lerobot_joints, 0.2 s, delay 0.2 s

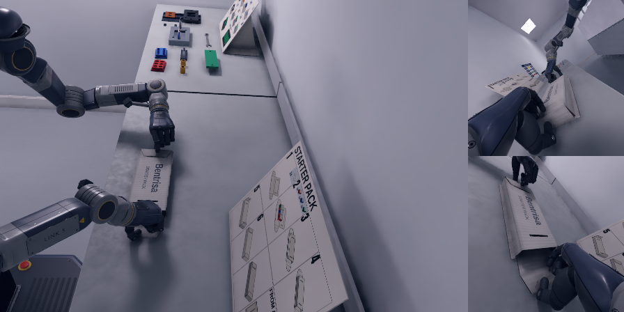R joints 61 76 -105 107 66 -40 9, 466 -142 850, 4 3 -100, 72 69 6, 12, tips 17 29 106, 17 69 109, 7 44 74, -10 40 66, -21 39 60. L joints 58 39 -57 76 103 -87 -80, 474 160 874, 8 -56 -83, -12 82 -56, 11, tips 18 -28 106, 17 -66 108, 6 -43 74, -10 -41 66, -22 -39 60. Torso joints 542. Base. Camera 570 -806 1634, 12 78 -61, 99 -7 10
{"right_j1.pos": 60.9, "right_j2.pos": 76.2, "right_j3.pos": -105.0, "right_j4.pos": 106.8, "right_j5.pos": 66.2, "right_j6.pos": -40.2, "right_j7.pos": 8.7, "right_grip.pos": 13, "right_thumb_x.pos": 17.3, "right_thumb_y.pos": 29.1, "right_thumb_z.pos": 105.7, "right_index_x.pos": 16.8, "right_index_y.pos": 68.9, "right_index_z.pos": 109.1, "right_middle_x.pos": 6.5, "right_middle_y.pos": 43.6, "right_middle_z.pos": 74.3, "right_ring_x.pos": -9.8, "right_ring_y.pos": 40.1, "right_ring_z.pos": 66.2, "right_little_x.pos": -21.4, "right_little_y.pos": 38.9, "right_little_z.pos": 59.6, "left_j1.pos": 57.6, "left_j2.pos": 38.9, "left_j3.pos": -57.4, "left_j4.pos": 76.1, "left_j5.pos": 102.7, "left_j6.pos": -86.5, "left_j7.pos": -80.3, "left_grip.pos": 12, "left_thumb_x.pos": 17.8, "left_thumb_y.pos": -28.3, "left_thumb_z.pos": 106.1, "left_index_x.pos": 17.3, "left_index_y.pos": -65.9, "left_index_z.pos": 107.9, "left_middle_x.pos": 6.1, "left_middle_y.pos": -43.5, "left_middle_z.pos": 74.1, "left_ring_x.pos": -9.8, "left_ring_y.pos": -40.7, "left_ring_z.pos": 66.1, "left_little_x.pos": -21.5, "left_little_y.pos": -39.4, "left_little_z.pos": 59.5, "t1.pos": 542.2, "forward.pos": 0.0, "left.pos": 0.0, "turn_left.pos": 0.0}

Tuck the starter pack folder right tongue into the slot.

{"right_j1.pos": 66.9, "right_j2.pos": 75.0, "right_j3.pos": -105.7, "right_j4.pos": 106.0, "right_j5.pos": 78.3, "right_j6.pos": -32.0, "right_j7.pos": -9.6, "right_grip.pos": 28, "right_thumb_x.pos": 16.4, "right_thumb_y.pos": 17.0, "right_thumb_z.pos": 107.4, "right_index_x.pos": 16.0, "right_index_y.pos": 72.6, "right_index_z.pos": 108.2, "right_middle_x.pos": 5.7, "right_middle_y.pos": 43.2, "right_middle_z.pos": 74.1, "right_ring_x.pos": -9.8, "right_ring_y.pos": 40.1, "right_ring_z.pos": 66.4, "right_little_x.pos": -21.5, "right_little_y.pos": 39.4, "right_little_z.pos": 58.9, "left_j1.pos": 57.5, "left_j2.pos": 38.8, "left_j3.pos": -57.6, "left_j4.pos": 76.1, "left_j5.pos": 102.3, "left_j6.pos": -86.4, "left_j7.pos": -80.4, "left_grip.pos": 12, "left_thumb_x.pos": 17.7, "left_thumb_y.pos": -28.2, "left_thumb_z.pos": 106.1, "left_index_x.pos": 17.3, "left_index_y.pos": -66.5, "left_index_z.pos": 109.1, "left_middle_x.pos": 6.1, "left_middle_y.pos": -43.6, "left_middle_z.pos": 73.4, "left_ring_x.pos": -9.8, "left_ring_y.pos": -40.7, "left_ring_z.pos": 65.3, "left_little_x.pos": -21.3, "left_little_y.pos": -39.5, "left_little_z.pos": 59.6, "t1.pos": 541.8, "forward.pos": 0.0, "left.pos": -0.1, "turn_left.pos": 0.0}
